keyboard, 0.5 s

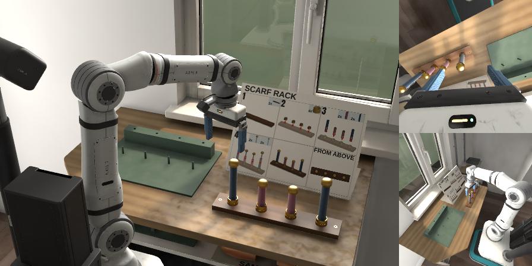R 64 797 1308, 1 100 0, -77 1 64, 104. Base. Camera 1038, -1 51 86, 100 1 0

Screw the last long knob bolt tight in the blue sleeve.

> a63 r42 q13 z5
